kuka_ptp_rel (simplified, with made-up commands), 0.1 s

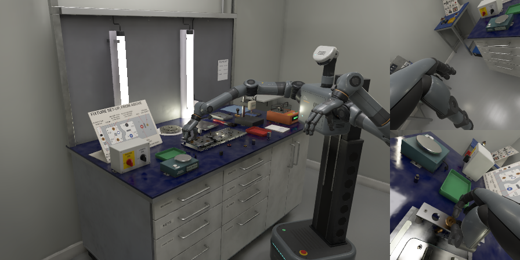R joints 84 48 -98 55 116 -35 -9, 773 -257 46, -2 4 -100, 91 40 0, 5, tips 17 31 107, 25 59 109, 6 45 64, -14 43 57. L joints -14 76 56 126 88 -98 22, 405 452 326, 0 0 -100, -100 0 0, 96, tips 17 13 122, 29 -106 123, 6 -107 125, -18 -107 121. Torso joints 640. Base. Camera 1213 1513 733, -24 -92 -32, -97 25 0

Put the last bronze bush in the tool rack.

R: PTP_REL {A1 -0.25, A2 -0.18, A3 0.12, A4 -0.25, A5 -0.02, A6 0.09, A7 -0.15}
R: GRIP(0.0)
R: SET_thumb({thumb_x 0.0, thumb_y 1.0, thumb_z -1.0})
R: SET_index({index_x 0.0, index_y 0.0, index_z -1.0})
